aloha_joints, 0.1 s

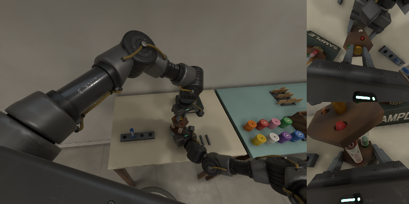R joints 44 21 -111 85 33 -37 -118, 528 -30 18, 74 44 -50, 51 -86 0, 83. L joints 92 -12 -127 68 -55 15 -141, 535 -25 139, 0 0 -100, -69 72 0, 25. Torso joints 916. Base. Head 15 51. Camera 123 20 756, 61 16 -78, 25 -97 0
[1.602, -0.214, -2.224, 1.192, -0.954, 0.259, -2.468, 0.23, 0.764, 0.373, -1.940, 1.485, 0.583, -0.641, -2.065, 0.75, 0.916, 0.000, 0.000, 0.000, 0.256, 0.894]

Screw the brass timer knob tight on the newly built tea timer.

[1.647, -0.244, -2.326, 1.223, -0.848, 0.315, -2.832, 0.19, 0.764, 0.373, -1.941, 1.486, 0.583, -0.639, -2.066, 0.70, 0.916, 0.000, 0.000, 0.000, 0.255, 0.894]
